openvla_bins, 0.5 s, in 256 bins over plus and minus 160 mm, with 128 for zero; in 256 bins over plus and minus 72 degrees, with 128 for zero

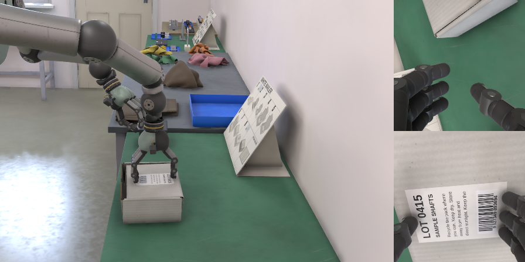R -130 133 1547, -2 94 35, -99 2 -12, 95, tips 0 -58 145, 23 56 146, 0 54 147, -23 54 147. L -200 -21 1729, 56 83 4, -73 47 49, 24, tips 0 22 145, 23 -20 146, 0 -20 147, -23 -20 147. Base. Camera 758, 4 -94 -35

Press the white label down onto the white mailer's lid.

129 113 122 128 128 128 193 128 123 128 128 130 128 128 132 128 128 131 128 128 128 128 128 128 128 50 128 128 128 128 128 128 128 128 128 128 128 128 128 128 128
